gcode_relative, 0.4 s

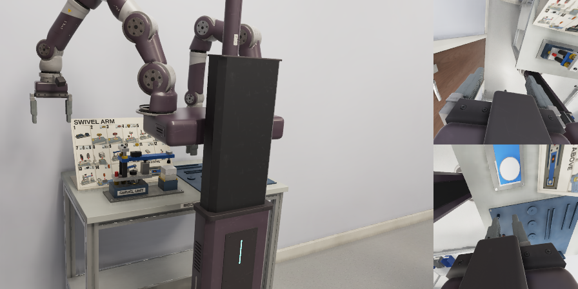R 276 -61 160, 0 0 -100, 100 0 0, 29. L 268 474 312, 0 1 -100, 0 -100 -1, 94. Base. Camera -1060 650 551, 83 -52 -23, -51 -86 7

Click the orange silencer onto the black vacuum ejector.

T1 G91 G1 X-19.6 Y-82.5 Z-42.0
T2 G91 G1 X0.4 Y0.4 Z-0.3
